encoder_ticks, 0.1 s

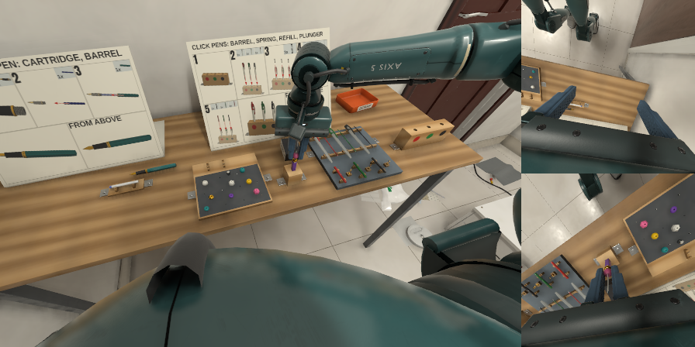R joints 103 49 -110 110 -85 78 -102, 433 -207 106, 0 0 -100, 33 95 0, 14. L joints 8 113 13 121 121 -95 33, 311 364 288, 0 0 -100, 0 100 0, 110. Torso joints 355. Base. Head -16 51. Camera 103 -21 477, 61 -18 -77, -28 -96 0
3223,2600,802,3297,1082,2940,891,14,2139,3335,2194,3420,3421,963,2424,110,355,0,0,2048,1865,2624

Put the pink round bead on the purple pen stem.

3219,2600,801,3296,1078,2936,892,0,2139,3335,2194,3420,3421,963,2424,110,355,0,0,2048,1865,2624
